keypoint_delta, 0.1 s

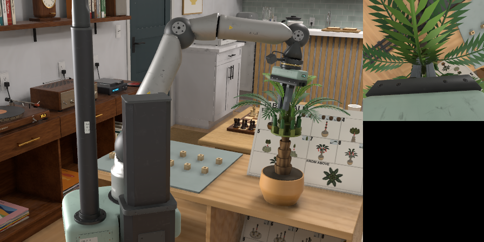R 329 355 1393, -13 99 -10, -58 0 81, 11. Base. Camera 686, 0 28 96, 100 -2 0

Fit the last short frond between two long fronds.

R500502500508499489492499511 B500500500
